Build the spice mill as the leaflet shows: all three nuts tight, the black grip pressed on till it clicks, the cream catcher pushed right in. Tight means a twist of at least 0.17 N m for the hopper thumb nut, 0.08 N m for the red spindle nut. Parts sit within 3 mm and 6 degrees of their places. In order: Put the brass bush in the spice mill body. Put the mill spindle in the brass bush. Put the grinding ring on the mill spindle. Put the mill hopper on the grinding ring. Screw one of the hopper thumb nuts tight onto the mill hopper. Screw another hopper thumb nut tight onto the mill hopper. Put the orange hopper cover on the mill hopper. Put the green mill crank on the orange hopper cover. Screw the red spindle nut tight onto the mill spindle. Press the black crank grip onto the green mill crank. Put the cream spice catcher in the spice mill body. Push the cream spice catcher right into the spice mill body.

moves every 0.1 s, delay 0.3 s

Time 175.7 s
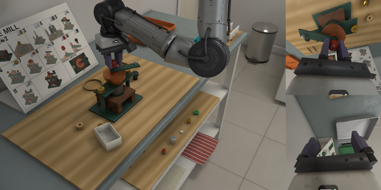C537 R377580401500600500585500447094e379563477 L476625457500600500405500470025e544594414

L501504500500560499500
L501504500500560499500
L501504500500560499500
L501504500500559499500
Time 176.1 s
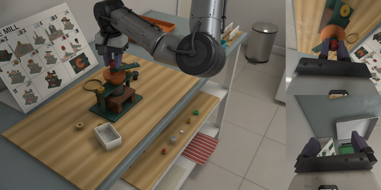C537 R377580401500600500585500447094e379563477 L476625457500600500410500544025e537587403

L501504500500559499500
L501504500500560500500e471472484
L501504500500560500500e471471487
L501504500500560499500e469470490
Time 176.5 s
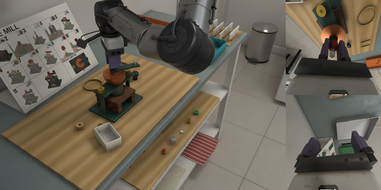C537 R377580401500600500585500447094e379563477 L476625457500600500475500597025e525575392

L500503500500560499500e466468493
L500502500500560499500
L501501500500548500500
L501501500500524500500
